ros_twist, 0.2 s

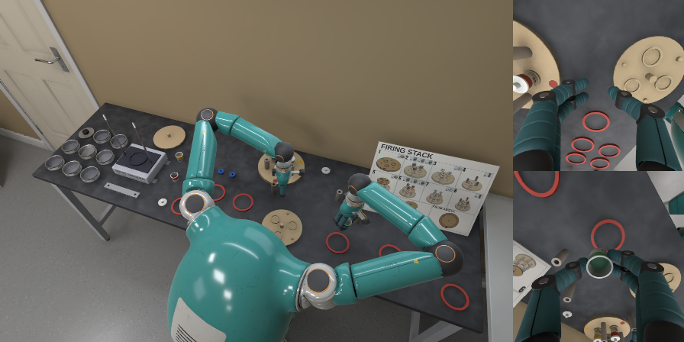R 412 -186 134, 0 0 -100, -90 44 0, 26, tips 0 -22 145, 12 20 147, -12 21 147. L 419 100 109, 1 1 -100, -85 -53 -1, 27, tips 0 23 146, 12 -22 147, -12 -22 146. Base. Camera -238 -300 1200, 49 39 -78, 58 -81 -5

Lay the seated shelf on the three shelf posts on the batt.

right_twist: {linear: {x: 0.182, y: 0.125, z: 0.019}, angular: {x: 0.00, y: 0.00, z: 0.00}}
right_gripper: {position: 0.011}
right_thumb: {thumb_x: 0.000, thumb_y: 0.000, thumb_z: 0.000}
right_index: {index_x: 0.000, index_y: 0.000, index_z: 0.000}
right_middle: {middle_x: 0.000, middle_y: 0.000, middle_z: 0.000}
left_twist: {linear: {x: -0.190, y: -0.107, z: -0.032}, angular: {x: -0.03, y: 0.03, z: 0.11}}
left_gripper: {position: 0.028}
left_thumb: {thumb_x: 0.000, thumb_y: 0.000, thumb_z: 0.000}
left_index: {index_x: 0.000, index_y: 0.000, index_z: 0.000}
left_middle: {middle_x: 0.000, middle_y: 0.000, middle_z: 0.000}
cmd_vel: {linear: {x: 0.000, y: 0.000}, angular: {z: 0.00}}
